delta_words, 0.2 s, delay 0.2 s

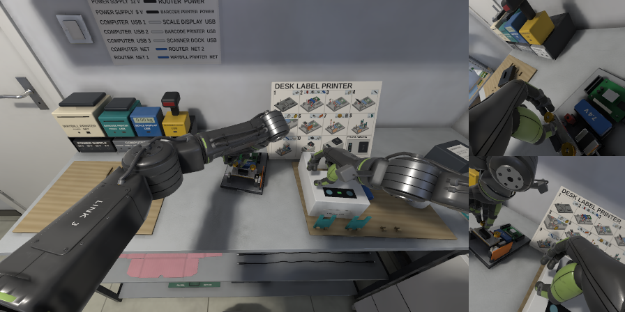R 227 412 357, -26 94 23, -7 -26 96, 29, tips 15 25 125, 23 69 125, 6 69 125, -10 40 66, -22 39 59. L 5 472 462, -2 100 1, 90 2 -43, 17, tips 15 -32 124, 24 -63 126, 6 -64 126, -10 -40 65, -21 -39 59. Base. Head 0 43. Camera 1383, 0 69 72, 100 0 0

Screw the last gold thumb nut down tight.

R left 1 tipaway 0t500500500i500500500m500499500r500500500l500500500 L left 2 near 1 cw 35 close 2t500500500i500505500m500499499r500500500l500500501 B500500500
